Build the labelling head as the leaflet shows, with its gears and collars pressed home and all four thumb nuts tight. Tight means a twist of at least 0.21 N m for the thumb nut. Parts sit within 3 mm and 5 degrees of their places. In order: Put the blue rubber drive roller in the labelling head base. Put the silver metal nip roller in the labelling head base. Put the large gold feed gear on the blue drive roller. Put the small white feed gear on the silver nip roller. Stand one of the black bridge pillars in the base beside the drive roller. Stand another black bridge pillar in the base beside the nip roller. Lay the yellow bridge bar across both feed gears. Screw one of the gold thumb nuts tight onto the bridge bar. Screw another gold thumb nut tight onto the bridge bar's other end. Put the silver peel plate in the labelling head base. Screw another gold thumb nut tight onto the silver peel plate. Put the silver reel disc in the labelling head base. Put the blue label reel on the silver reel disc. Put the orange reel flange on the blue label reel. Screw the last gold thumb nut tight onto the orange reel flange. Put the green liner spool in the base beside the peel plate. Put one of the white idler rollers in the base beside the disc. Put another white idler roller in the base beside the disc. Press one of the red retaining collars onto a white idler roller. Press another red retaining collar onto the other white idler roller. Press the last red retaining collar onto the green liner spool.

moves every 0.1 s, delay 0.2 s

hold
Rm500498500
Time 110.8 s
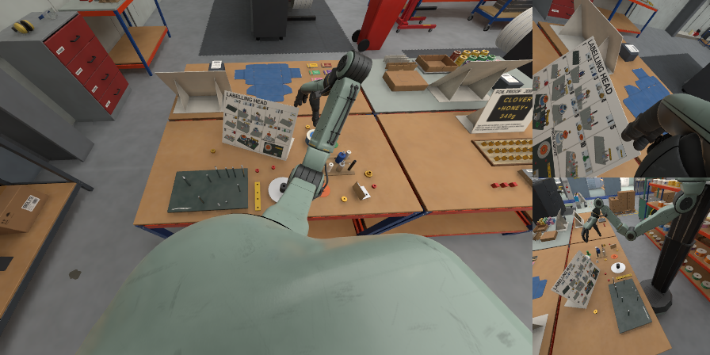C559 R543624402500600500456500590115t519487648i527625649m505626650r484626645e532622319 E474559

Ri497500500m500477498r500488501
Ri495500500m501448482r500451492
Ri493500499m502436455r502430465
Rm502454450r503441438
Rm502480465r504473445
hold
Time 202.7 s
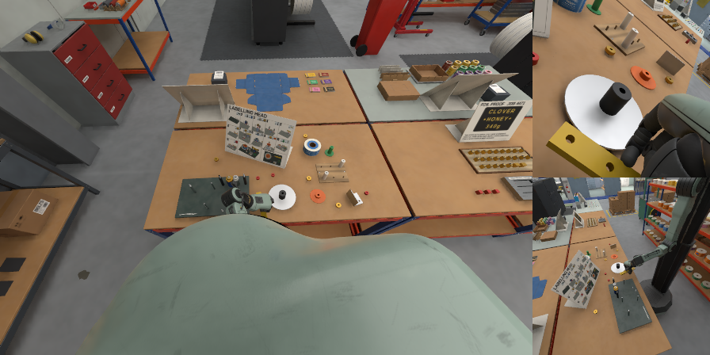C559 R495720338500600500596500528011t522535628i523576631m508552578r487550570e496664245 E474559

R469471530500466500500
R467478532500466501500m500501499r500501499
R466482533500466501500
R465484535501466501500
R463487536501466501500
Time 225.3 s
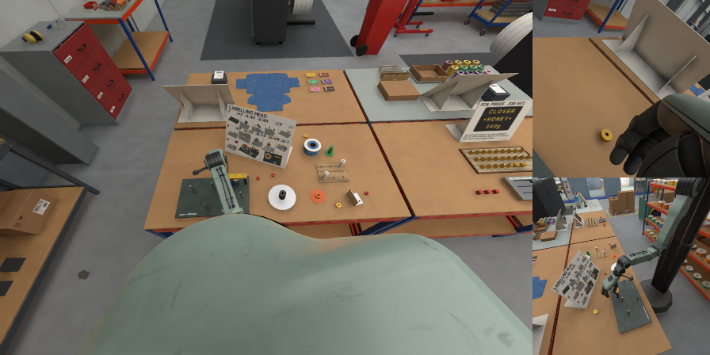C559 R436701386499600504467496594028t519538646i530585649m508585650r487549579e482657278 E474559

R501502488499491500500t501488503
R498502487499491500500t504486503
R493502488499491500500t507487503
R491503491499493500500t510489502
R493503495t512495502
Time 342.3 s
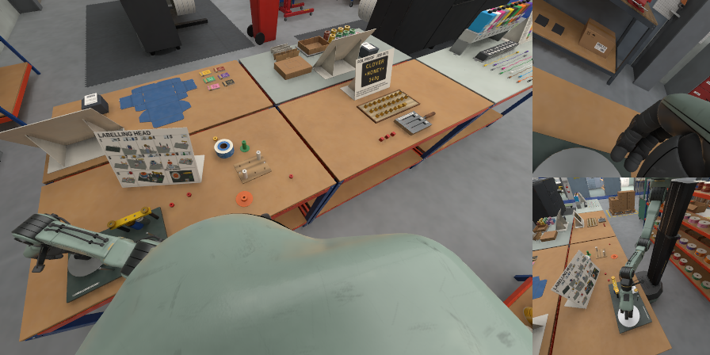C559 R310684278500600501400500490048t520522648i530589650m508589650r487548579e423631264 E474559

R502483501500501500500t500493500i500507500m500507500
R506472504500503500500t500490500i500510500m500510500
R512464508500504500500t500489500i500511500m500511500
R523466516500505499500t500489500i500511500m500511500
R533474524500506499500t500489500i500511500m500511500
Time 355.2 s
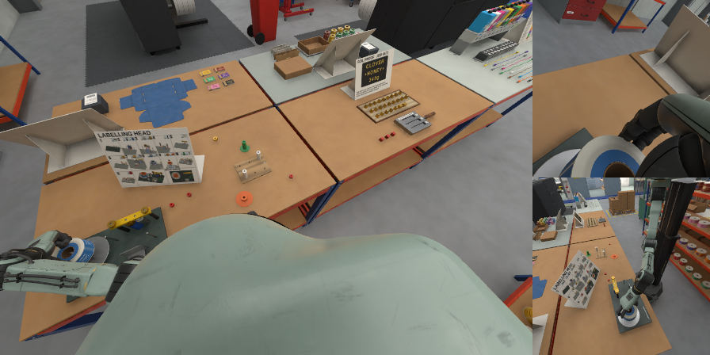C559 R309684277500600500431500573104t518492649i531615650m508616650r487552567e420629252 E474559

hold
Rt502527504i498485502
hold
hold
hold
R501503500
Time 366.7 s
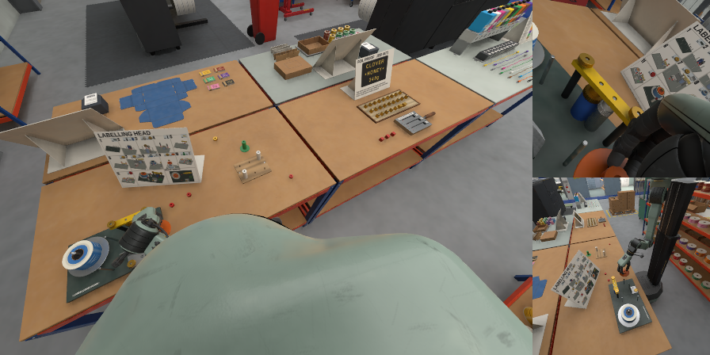C559 R387681297500600501432500573025t520534648i531579650m508579650r487552568e485663250 E474559

R443490473
R442489476
R441489479
R439490483
R439490488
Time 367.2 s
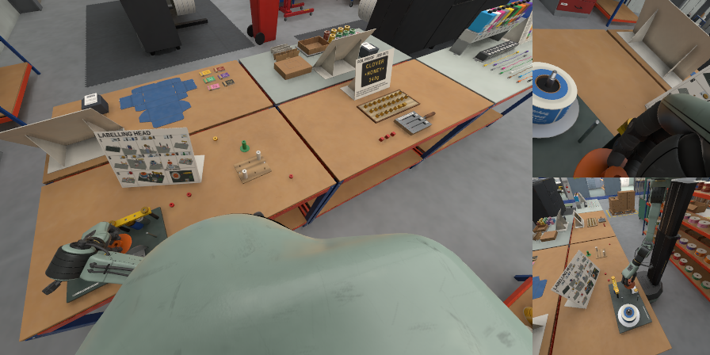C559 R355676282501600500432500573025t520534648i531579650m508579650r487552568e459656252 E474559

R442491494
R447494499
R451497502
R457504503
R465510502
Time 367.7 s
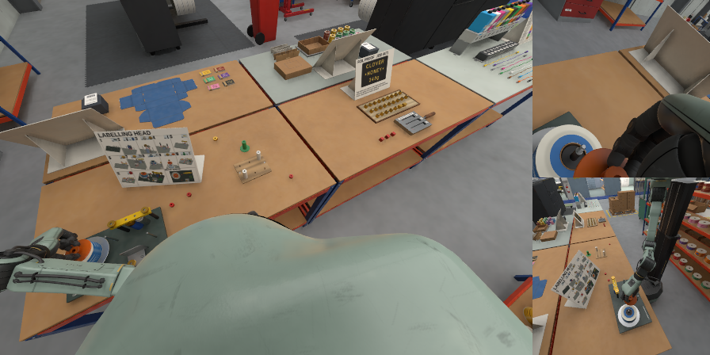C559 R323672277501600500432501573025t520534648i531579650m508579650r487552568e431640251 E474559

R478513502
R491512502
R498509502
hold
hold
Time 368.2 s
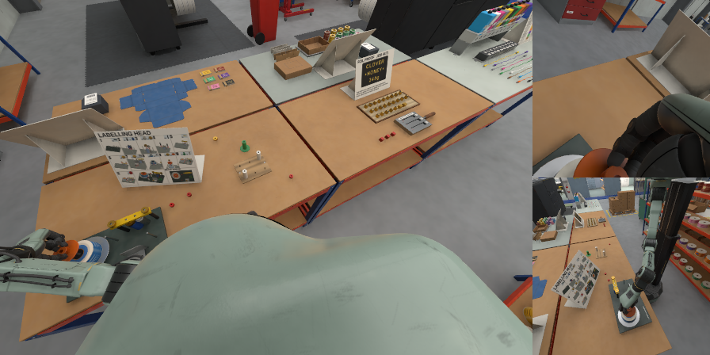C559 R310677277501600500431501573025t520534648i531579650m508579650r487552568e419628252 E474559

hold
Rt502515496i498491497m500493497
hold
hold
hold
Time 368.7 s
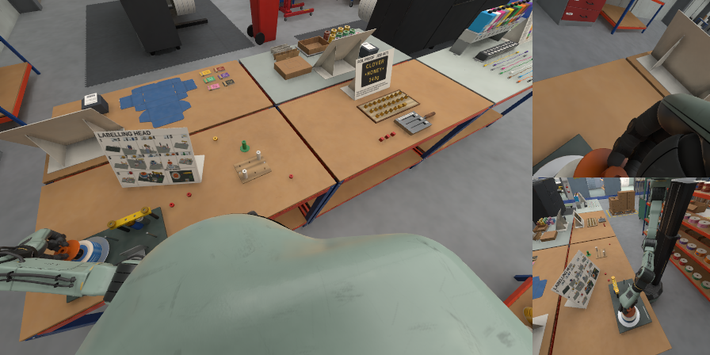C559 R309678278500600500431500573025t520534649i531579650m508578649r487552568e419629252 E474559

hold
R501500501
hold
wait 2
R501503499
R502507498
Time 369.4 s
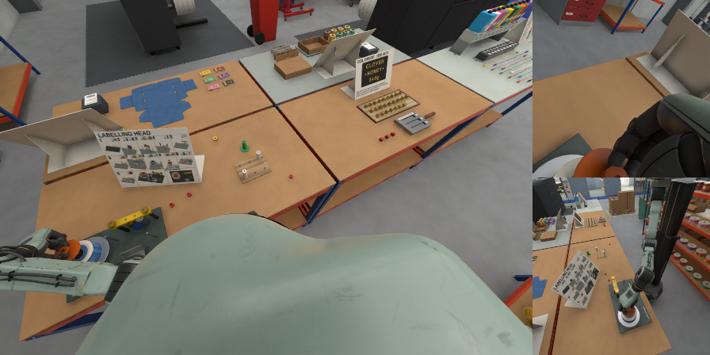C559 R310678278500600500431500573025t520534649i531579650m508578649r487552568e419629252 E474559

R502512499
R500514500
R500512500
R500507500
R501505500
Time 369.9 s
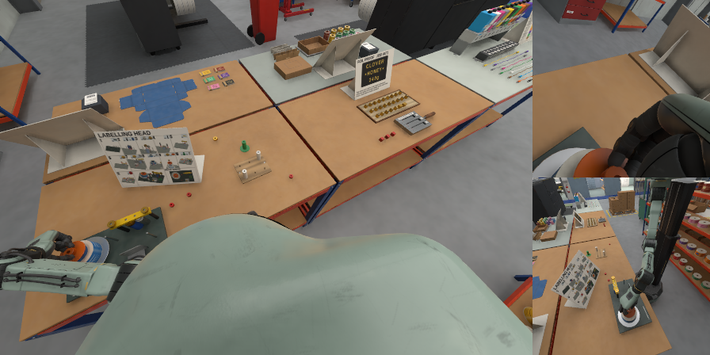C559 R310683278500600500431500573025t520534649i531579650m508578649r487552568e420630252 E473559

R500503500
R500502500
hold
hold
hold
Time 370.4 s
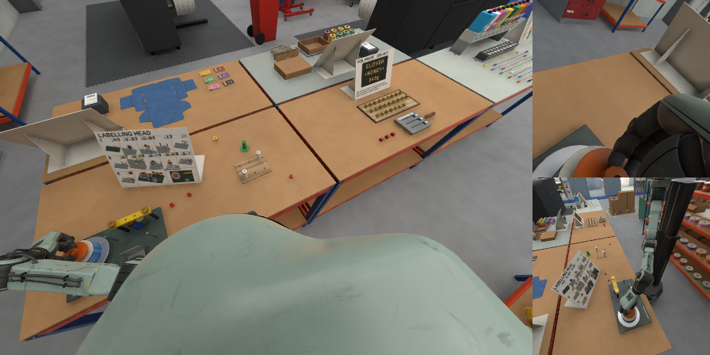C559 R310686278500600500432500573025t520534649i531579650m508578649r487552568e420630252 E474559

R500502500
R500505500
R501506500
R501505500
R500504500
R500502500
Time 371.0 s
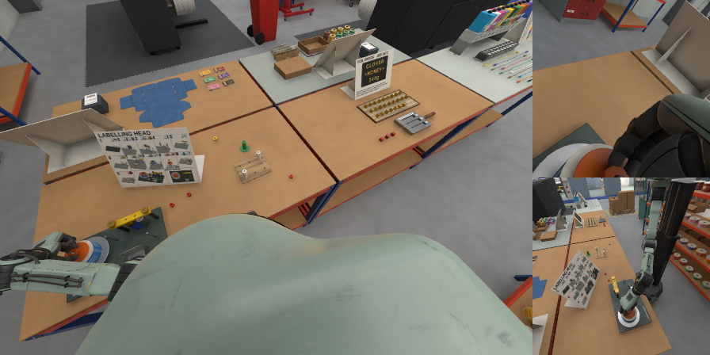C559 R310688278500600500431500573025t520534649i531579650m508578649r487552568e420630252 E474559

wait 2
Rt500508498i499495499m500497499
Rt500501500i500500501m500499500
R500499500t500499500i500501500m500501500
R500498500
R500495500t500499500i500501500m500501500
R501491500i500501500m500501500
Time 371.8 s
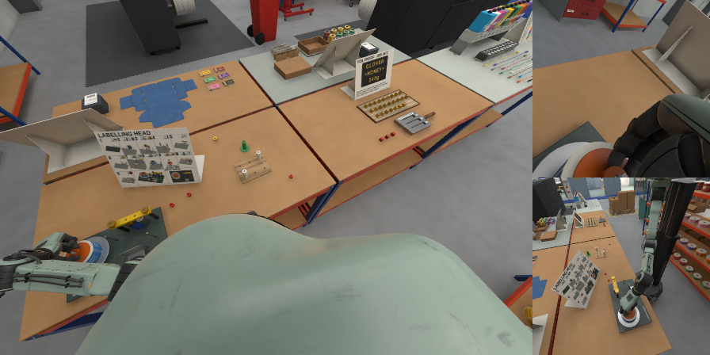C559 R310688278500600500431500573028t520532649i531580650m508580650r487552568e420630252 E474559

R501489500t500495500i500505500m500505500r500500501
R500490500t500493500i500506500m500506500r500498505
R500494500t500495500r500499506
R500498500499500500500i500502500r500499506
Rr500499506
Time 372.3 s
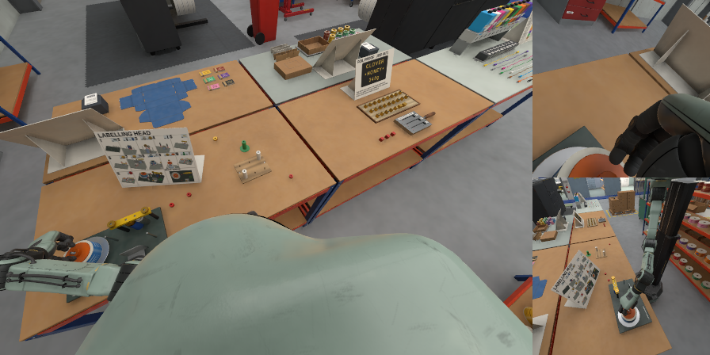C559 R310684278500600500431500573040t520527649i531586650m508585650r487550571e420630252 E473559

Rr500498505
R501499501t500503500i500498500m501499500r500499504
R502493503i500499500
R506487508500501500500t500508498i499496499m500497499r500500499
R515483521t499501500i500499500m499500500r500500501
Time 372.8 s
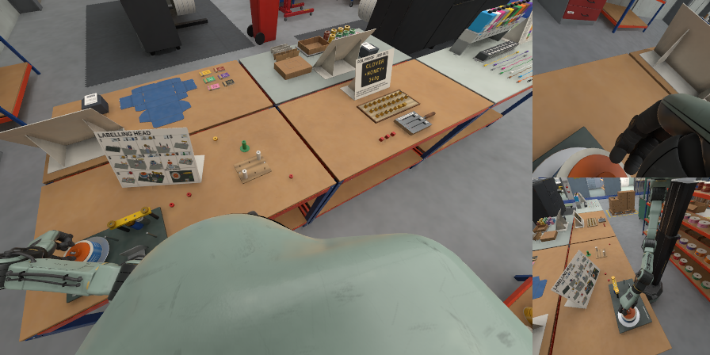C559 R310683278500600499431500573039t520527649i531586650m508586650r487548579e420630252 E474559

R525483535500501500500t500505499i500497499m500498499r500500499
R533486547500502500500t500497501i500501501m500500501r500500501
R538491554i500500501
R540496555500502499500
R539499555500502499500i500499500
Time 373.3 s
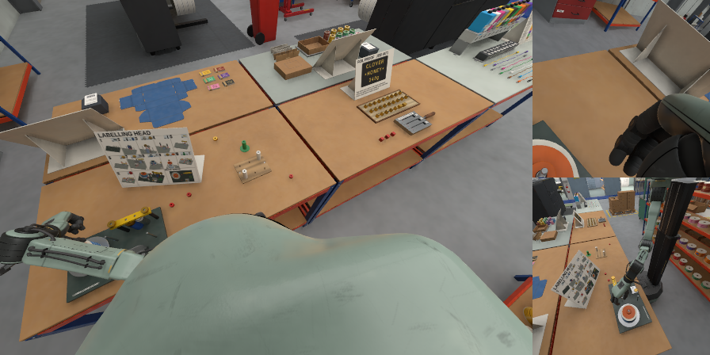C559 R323675295499600500433499575034t520531648i531584650m508584650r487548579e427637258 E474559

R539500555500502499500
R539500555500503499500
R539500555500503500500
R539500554500503500500
R538500554
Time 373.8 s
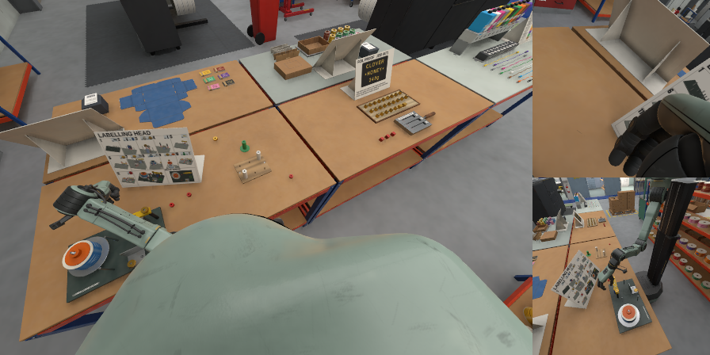C559 R345674326499600499436500577036t520529649i531583650m508584650r487548579e441644270 E474559

R538500554501502499500
R539501554501503499500
R539502555500503500500
R539503555500502500500
R538505553501502500500
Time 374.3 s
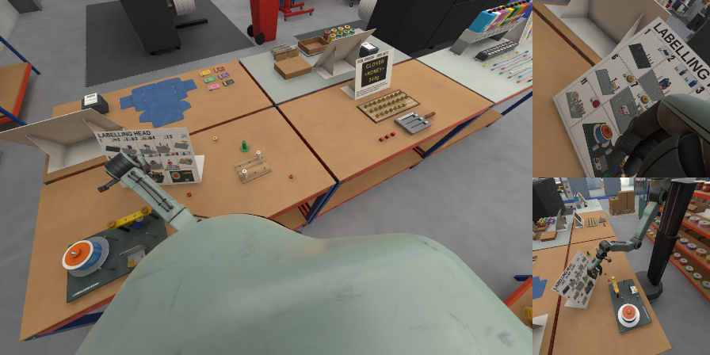C559 R367674356500600499440500580036t520529649i531583650m508584650r487548579e450646282 E474559

R534510548501502500500
R528515540
R519516526
R509515512500501500500
R503509504
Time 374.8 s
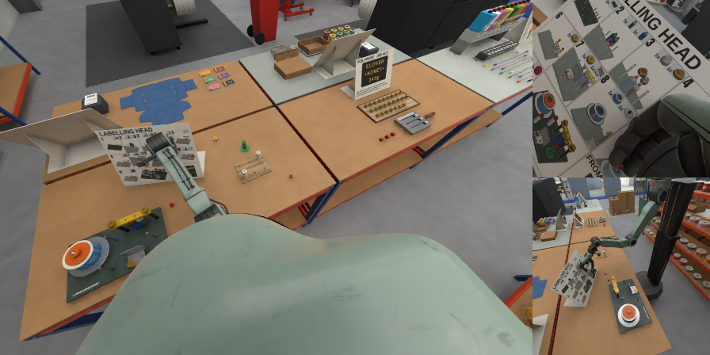C559 R385680382500600499442500581035t520529649i531583650m508583650r487548579e457643294 E474559

R500502500501501500500
Rm500501500
hold
hold
hold
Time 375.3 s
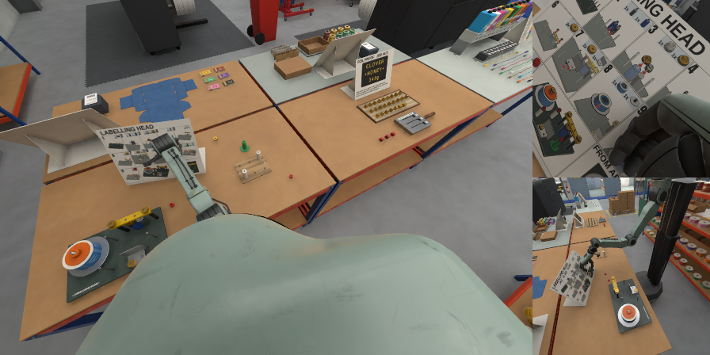C559 R387683384499600500443500582036t520529649i531583650m508584650r487548579e459644295 E474559

hold
Re499503501
Re499506502
R500499501e498506502
Re498506502
Re498508502
Re498510503
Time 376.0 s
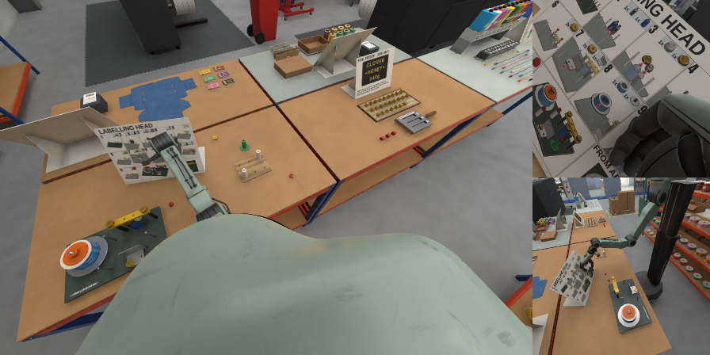C559 R387680384499600500443500582036t520529649i531583650m508584650r487548579e458643295 E474559

Re498510503
Re497510503
Re497512504
Re497513504
Re496513504
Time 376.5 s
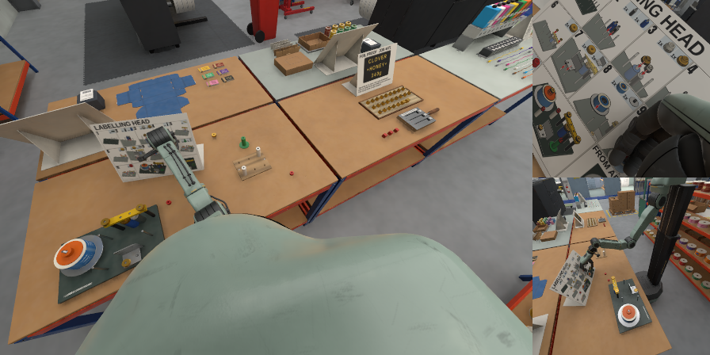C559 R387674384499600500443500582036t520529649i531583650m508584650r487548579e458642296 E474559

R500499500e496513505
Re496514506
Re495514506
Re495514506
Re495513506
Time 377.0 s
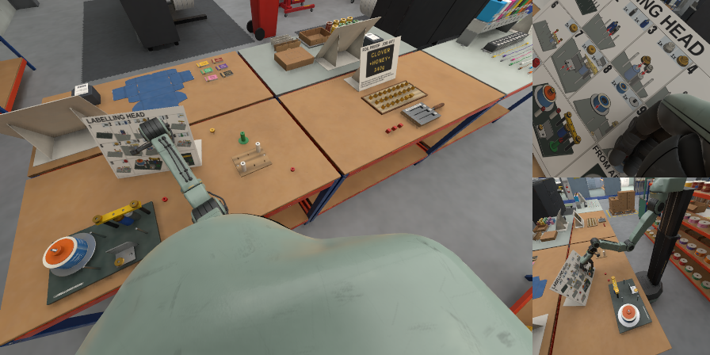C559 R387663384499600500443500582036t520529649i531583650m508584650r487548579e456640298 E474559

Re495512506
Re495512506
Re495512506
Re495512506
Re495512507
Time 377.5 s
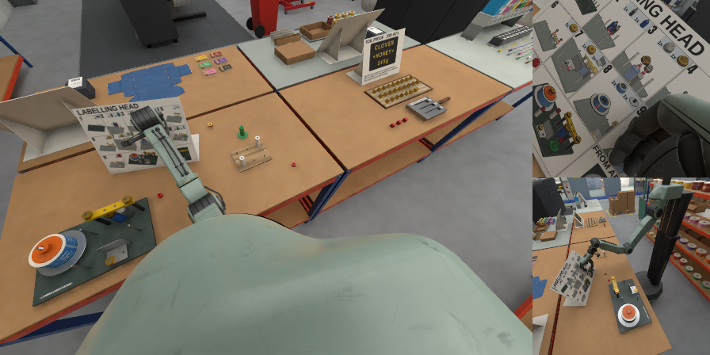C559 R387652384499600500443500582036t520529649i531583650m508584650r487548579e454636302 E474559

Re495512507
Re495511507
Re495511507
Re494511507
Re494511507
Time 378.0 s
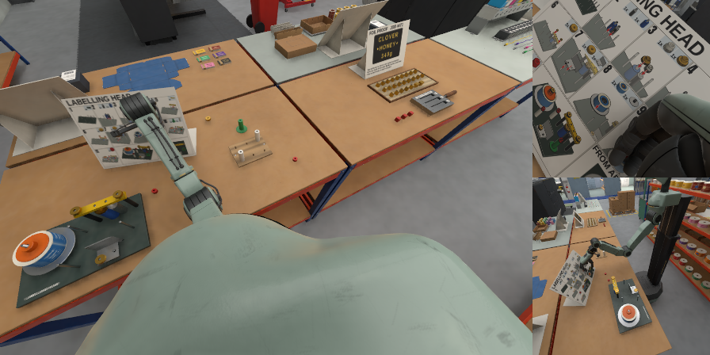C559 R387641384499600500443500582036t520529649i531583650m508584650r487548579e451632305 E474559

Re494510507
Re495509507
Re495509507
R500500500e495509507
Re495509507
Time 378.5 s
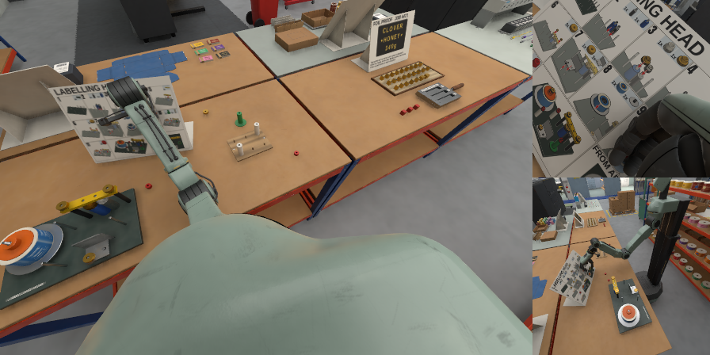C559 R387630384499600500443500582036t520529649i531583650m508584650r487548579e448627309 E474559

Re495508507
Re495508507
R500500500e495507506
Re496506505
Re497505504
